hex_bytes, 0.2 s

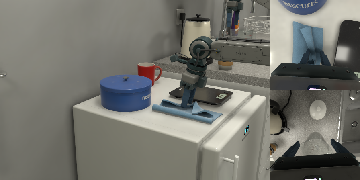R 539 190 1744, 0 100 0, 58 0 82, 110. L 188 396 1062, -17 98 12, 55 0 84, 36. Camera 425, 0 31 95, 100 1 0

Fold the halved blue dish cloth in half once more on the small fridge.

800800800800800800000800800800800800800AB7
